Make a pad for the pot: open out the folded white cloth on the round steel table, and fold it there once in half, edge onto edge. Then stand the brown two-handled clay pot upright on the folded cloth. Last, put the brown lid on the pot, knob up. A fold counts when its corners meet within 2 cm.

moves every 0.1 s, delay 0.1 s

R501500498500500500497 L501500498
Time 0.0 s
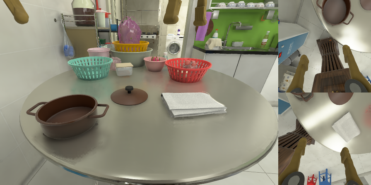C525 R529493332501600498576500565100e528398264 L450494295500600500576500565100e452407222

R504503501500505500500
R508510504500513500496
R511517506500519500500
R513520508501522500496
R513520508501523500500
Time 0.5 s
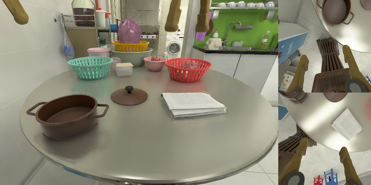C525 R532497334500600498587501550089e527399269 L450494295500600500576500565100e452407222

R513519508501524500497 L501499498
R513520508500524500500
R513520508501524500497
R513520508501523500500e484520531
R513520507501523500496
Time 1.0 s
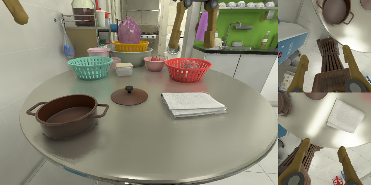C525 R537505338500600499598500520083e525402277 L450494295500600500576500565100e452407222

R513520508501523500500
R513520508501524500497
R513520508500524500500
R513519508500524500496
R513519508501523500500
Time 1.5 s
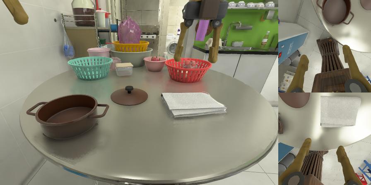C525 R542515342499600499598500481072e523409288 L450494295500600500576500565100e452407222

R513520508501523500497
R514520508501523500500
R514520508501524500496e490527527
R513520508501524500500e489528526
R513520508501523500497
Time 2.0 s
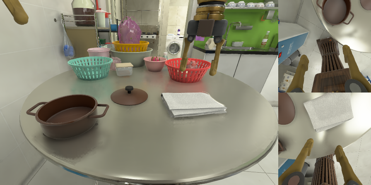C525 R547524346499600500585501448065e522415297 L450494295500600500576500565100e452407222

R513520508500523500500
R514520508500523500496
R513520508501524500500
R513520508501524500496
R513520507501523500500
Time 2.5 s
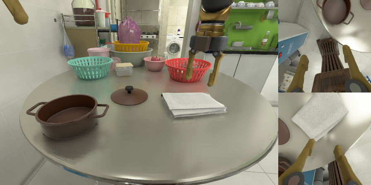C525 R552533350499600500562501422054e523422306 L450494295500600500576500565100e452407222

R514520508501523500500
R513520508501523500497e493531519
R513520508501524500494e493532519
R513519507501523500500e494532518
R513519507501522500500e495531517
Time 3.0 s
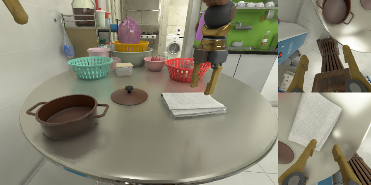C525 R558542354500600501531501405048e524431314 L450494295500600500576500565100e452407222

R511515505501517500500
R506508503501510500500
hold
hold
hold
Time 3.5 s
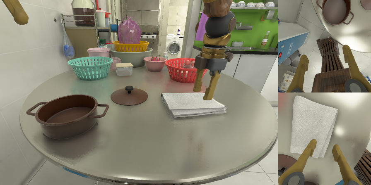C525 R560546355500600502516502401048e525435317 L450494295500600500576500565100e452407222

hold
hold
R502499498
R503499497
hold
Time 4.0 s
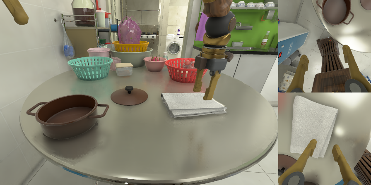C525 R560546355500600502516502401048e525435317 L450494295500600500576500565100e452407222

R502499498
hold
hold
R502513496
R502526493
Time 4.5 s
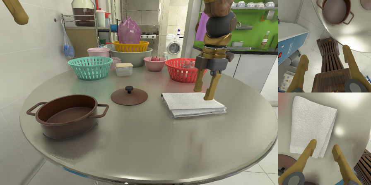C525 R560547355500600502516502401048e526435317 L450494295500600500576500565100e452407222

R502534492
R502532495
R502525497e495528510
R502518498
R501510498500500501500
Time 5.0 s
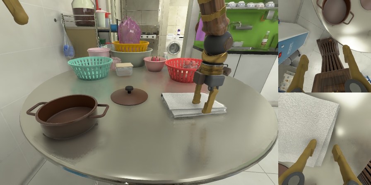C525 R561560353500600502516502401048e529442322 L450494295500600500576500565100e452407222

hold
hold
hold
R502502499
R502504499
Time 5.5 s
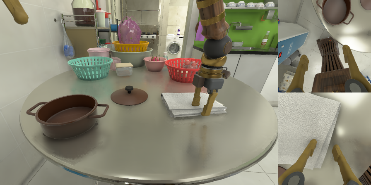C525 R561561353499600502516502401048e529443323 L450494295500600500576500565100e452407222

hold
hold
hold
R506501487500495500500
R510502476500490500500
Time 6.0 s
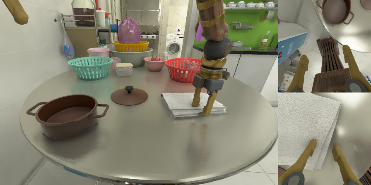C525 R561561353499600502518502402048e530443323 L450494295500600500576500565100e452407222

R513502466500486500500e507497502
R514502462500485500500
R515502461499484500500
R515502460499483500500
R515502460499483500500e504503502
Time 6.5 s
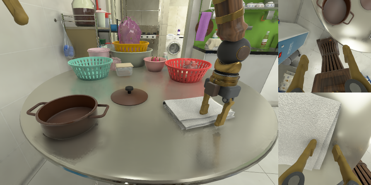C525 R566562339499600502539502408048e540438324 L450494295500600500576500565100e452407222

R515502461499483500500
R514502463499484500500
R512502466499485500500
R509502475499490500500
R505502485499495499492
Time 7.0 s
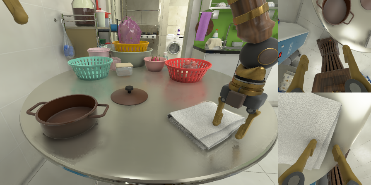C525 R571562325498600502558503418048e538440325 L450494295500600500576500565100e452407222

R501502494
R499502498499499500488
R498502500
R498502501499500500490
R497502502500500500490
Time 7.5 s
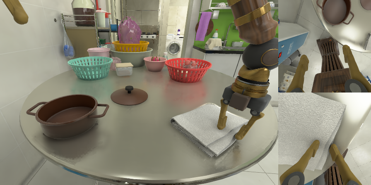C525 R570562325499600502559502419029e538440325 L450494295500600500576500565100e452407222

R497502502500500500490
R497502502
R497502502500500500493
R497502502500500500493
R497502503500500500495
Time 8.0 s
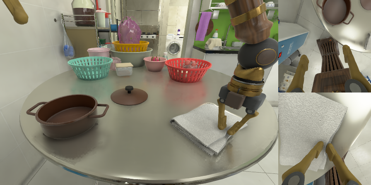C525 R569562327499600502559502419009e537440325 L450494295500600500576500565100e452407222

R497503503499500500495
R497502503
R497495503
R497487503
R497481503
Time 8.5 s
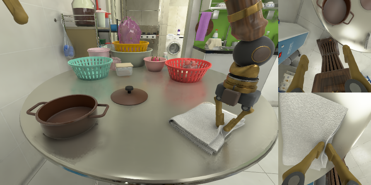C525 R567559329499600501559501419004e538436323 L450494295500600500576500565100e452407222

R498480502500500500490
R500485500
hold
hold
R501500498501500501500
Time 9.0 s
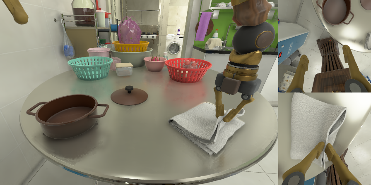C525 R567554330499600500559501419003e539430320 L450494295500600500576500565100e452407222

hold
hold
hold
hold
hold
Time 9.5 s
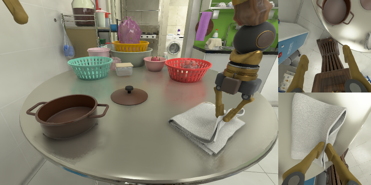C525 R566554330499600501559502419003e540430320 L450494295500600500576500565100e452407222

R501501497
hold
R500501497
hold
hold
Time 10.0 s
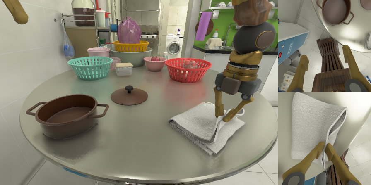C525 R566554330499600501559502419003e539430320 L450494295500600500576500565100e452407222

hold
R506501488
R509500482
R501492494e490497495
R488482517e477492487
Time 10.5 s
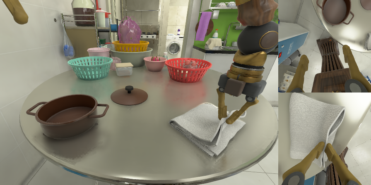C525 R568553328499600501559502419003e540429320 L450493295500600500576500565100e451407222

R475472538e458494479
R468469547500501500500
R465473550500501499500
R463481552500502499500
R462493554e456537498
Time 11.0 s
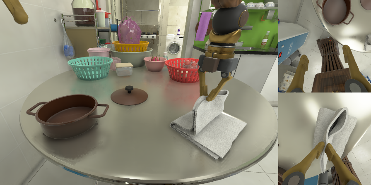C525 R554542347500600501558501419003e524428311 L450494295500600500576500565100e452407222

R462503555500502500500
R464516553
R466526550
R471536543501501501500
R476541535501501501500
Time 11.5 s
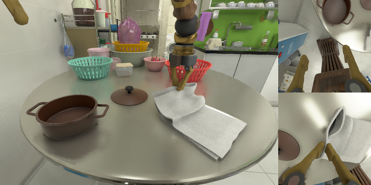C525 R539550370500600499557499418003e515445316 L450494295500600500576500565100e452407222

R484539524e499557517
R490533515
R496521507
R499510503501501501530
R501501500
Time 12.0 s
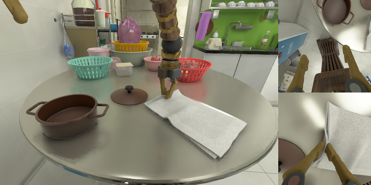C525 R533562377500600500557500418008e515458320 L450493295500600500576500565100e452407222

R502495499500500500533
R501478498
R500464497501499500500
R497464495501493501500
R496475493500486501503
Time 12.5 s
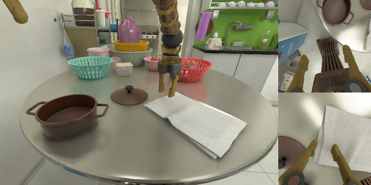C525 R533555377500600500557500418041e515454318 L450493295500600500576500565100e452407222

R495488492500480501500
R495494492500478500500e496505499
R494497492500476500500e495507499
R494498491500476500503e496507500
R493499491500476501500e498506501
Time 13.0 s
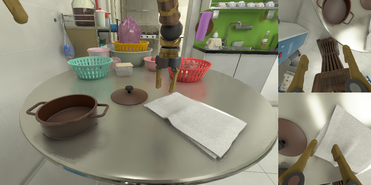C525 R530550374500600500581500442047e514446315 L450494295500600500576500565100e452407222

R493500491500476501500e498506501
R493499491500476501500e498506501
R493500490500476501500e498506501
R493500490500476501500e498507501
R494500490500476501504e498507501
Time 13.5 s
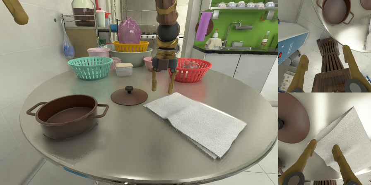C525 R527550371499600500596501471047e515444315 L450494295500600500576500565100e452407222

R493499491500476501500
R493499491500476501504
R493499491501477501500
R493500490501477501500
R494500490500477501500
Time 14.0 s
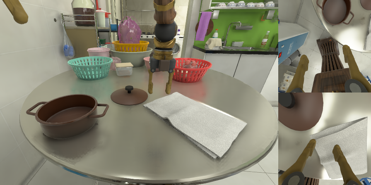C525 R523550367498600499600502510052e516439313 L450493295500600500576500565100e452407222

R493500490500476501503
R494500491500476500500
R493500491500476500500
R493499491500476501500e494510501
R493499491500478501500e494509501
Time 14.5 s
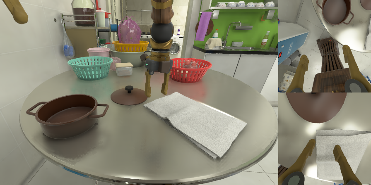C525 R520551364497600498590503544055e517437313 L450493295500600500576500565100e452407222

R496499493500484501500
hold
hold
hold
hold
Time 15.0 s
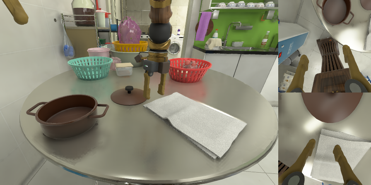C525 R518551362497600498582504557055e518436313 L450494295500600500576500565100e452407222

hold
hold
R502499499
hold
hold
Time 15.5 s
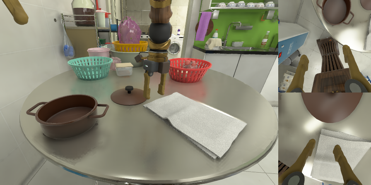C525 R518551362497600498583504556055e518436313 L450494295500600500576500565100e452407222

R507509489
R511519481501500500500
R512528479
R509529485
R506525492
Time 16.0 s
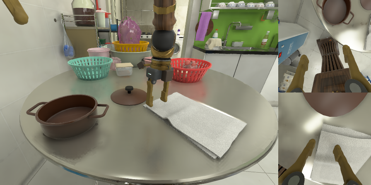C525 R521559357497600498582503556055e520438316 L450494295500600500576500565100e452407222

R503518497
R502510498
hold
hold
hold
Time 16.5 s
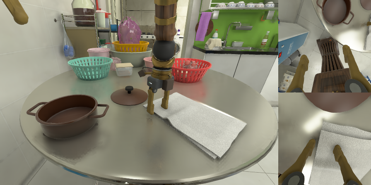C525 R522563356497600499582503556055e521441318 L450494295500600500576500565100e452407223

hold
R503502500499500501493
R505502501499500501485
R506502502
R506502501500500501490
R507502502500500500490
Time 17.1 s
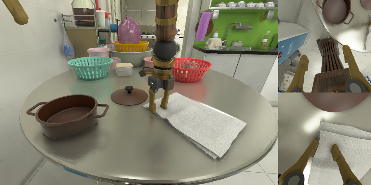C525 R523563357497600499582503557036e522441319 L450494295500600500576500565100e452407223

R506502501500500500490
R507502502
R506502502499500501490
R507502502
R507502502500500500492
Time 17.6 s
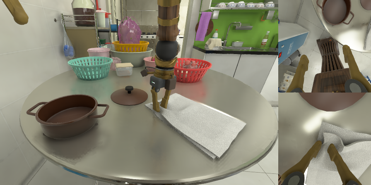C525 R525564358497600498582503557015e524442320 L450494295500600500576500565100e452407222

R507502502500500500493
R507502502
R507502502500500500495
R508500502
R508493502e490510499
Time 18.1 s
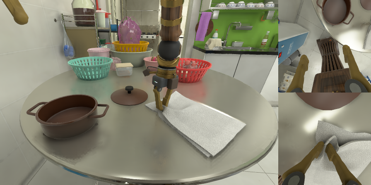C525 R527564360497600498582504557004e525442320 L450494295500600500576500565100e452407223

R508484502
R507478503
R506476502
R504483501
R503491500
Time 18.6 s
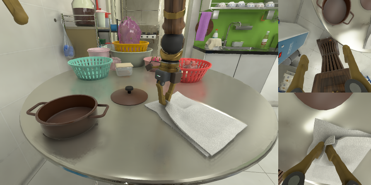C525 R529557361497600499582503557004e525437318 L450494295500600500576500565100e452407222

hold
hold
hold
hold
R511489507501500500500
R522479515503500500500
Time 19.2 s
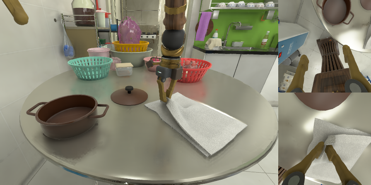C525 R529556361497600498582503557004e525437318 L450494295500600500576500565100e452407222

R533469524504500499500
R540467528505500499500
R544469532506500498500e512503507
R547473535507500498500e513508510
R549480536507500497500
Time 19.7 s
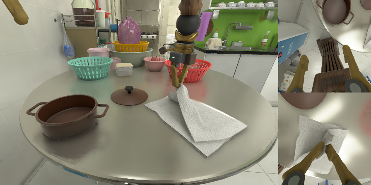C525 R544544372499600505582499557004e533431318 L450494295500600500576500565100e452407222

R551486537507500497500
R552493538507500497500
R552499538508500498500
R552505538508500498500
R550511537508500498500
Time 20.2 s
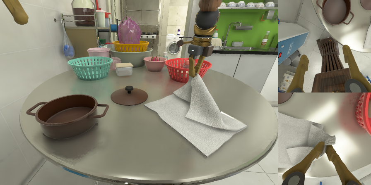C525 R567540391502599515582490557004e548436325 L450494295500600500576500565100e452407222

R549518536508500497500
R546525534507500497500e522555520
R542531530e521563518
R536535525503500499500e521568515
R529532518e517565511
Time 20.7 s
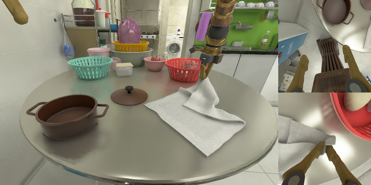C525 R586551406505597522581483556004e562455333 L450494295500600500576500565100e452407222

R521526512502500500500
R512515506
R506506501501500500520
R502499498501500500500
R501494497501500500523
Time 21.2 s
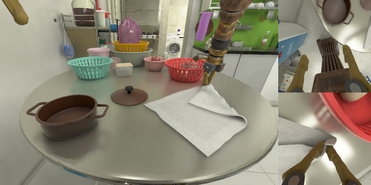C525 R592559410505597523581483556020e566466334 L450494295500600500576500565100e452407222

R499480493
R497468487500501500513
R489464472497503501500
R482470457494506502517
R477478446492509503500
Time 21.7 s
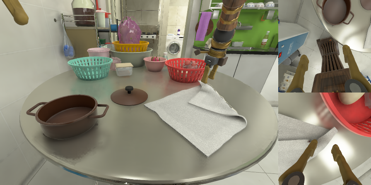C525 R588549403504598521583485554053e563451332 L450494295500600500576500565100e452407222

R476484441491510504507e467469489
R475491440490510504500
R474497439490510504500
R474503439490509504500
R475507440491509504500
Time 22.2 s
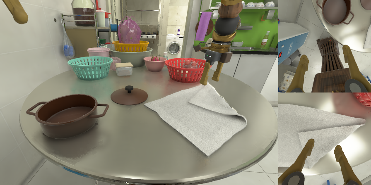C525 R577545378501600508590496542060e554434325 L450493295500600500576500565100e452407222

R478509447492508504500
R483508458493507503500
R490505474
R495502487
hold
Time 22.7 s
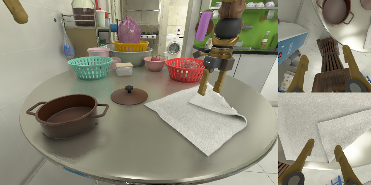C525 R570548362497600500594503535060e552430322 L450493295500600500576500565100e452407222

hold
hold
R494506507500507500500
R487513515500515500500
R480520522500521500500e463541514
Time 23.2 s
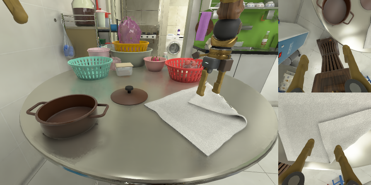C525 R568550364497600500596503528060e549433324 L450493295500600500576500565100e451407222

R479522523500522500500
R482524519500518500500
R488526513500513500500
R494524507
R499518503501503501500
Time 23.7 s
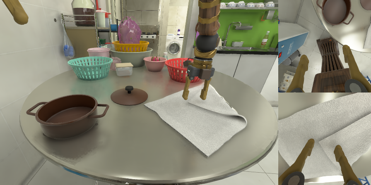C525 R561561372498600499600502504060e541446328 L450494295500600500576500565100e452407222

R501510500
hold
hold
R502501499500500500500
hold
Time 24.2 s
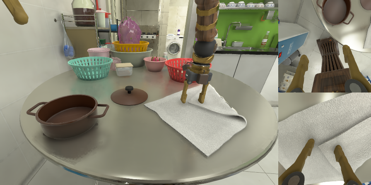C525 R560563373497600500600503503060e542448329 L450494295500600500576500565100e452407222

hold
R504501498500500501491
R506502499500500501482
R507502499
R507502499500500501488
